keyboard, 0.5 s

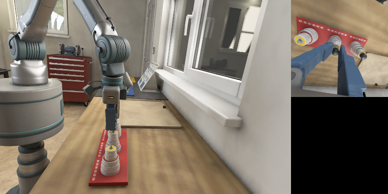R -95 247 498, -1 99 12, -13 -12 98, 18. Base. Camera 1156, 2 27 96, 100 -9 0

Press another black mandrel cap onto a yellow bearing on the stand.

> a1 f6 i4 j1 x18
